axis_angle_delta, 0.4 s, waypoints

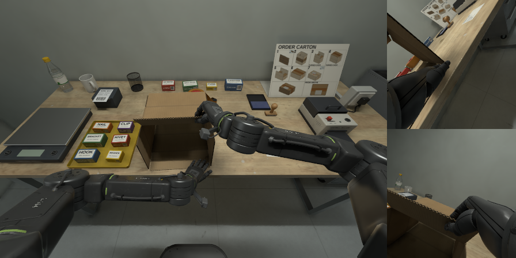R 492 -11 1122, 36 49 -79, 90 6 44, 0, tips 12 32 105, 15 42 104, 4 43 105, -11 43 102, -23 42 92. L 380 -19 866, 6 -3 -100, -90 44 -7, 25, tips 46 -87 62, 22 -120 82, 4 -129 85, -15 -122 82, -34 -104 71. Base. Head 0 49. Camera 129 0 1479, 66 0 -75, 0 -100 0

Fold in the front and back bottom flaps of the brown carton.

right position: -0.4 5.8 -1.4; rotation: 0.47 0.51 -0.72 0.6; thumb: 0.5 3.3 -1.9; index: 0.2 -1.1 -0.6; middle: 0.0 -0.9 -0.5; ring: 0.1 -0.4 -0.2; little: 0.1 -0.4 -0.2
left position: -0.1 0.1 -0.4; rotation: 0.40 0.89 -0.21 1.7; gripper: 1.0; thumb: 0.0 0.0 0.0; index: 0.0 0.1 0.0; middle: 0.3 1.2 1.1; ring: 0.0 0.0 0.0; little: 0.0 -0.1 -0.1
base: 0.0 0.0 0.0
head: -0.1 0.0
